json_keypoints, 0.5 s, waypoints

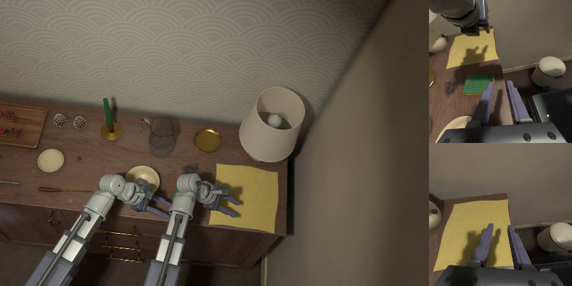R 558 -413 94, -2 -70 -71, -98 15 -13, 32. L 525 -183 94, -2 -71 -71, -99 10 -6, 29. Camera 41 -225 1599, 45 -6 -89, 9 -99 11
{"right": {"points": [560.3, -328.8, 179.2, 583.3, -417.3, 97.3, 532.6, -409.3, 90.8]}, "left": {"points": [527.6, -97.9, 179.5, 500.4, -180.1, 92.9, 549.2, -184.9, 96.0]}}

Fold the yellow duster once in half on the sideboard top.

{"right": {"points": [537.3, -432.0, 179.5, 558.6, -516.8, 93.9, 510.9, -515.1, 93.7]}, "left": {"points": [542.6, -202.4, 179.3, 517.7, -285.9, 93.8, 562.4, -287.4, 93.9]}}
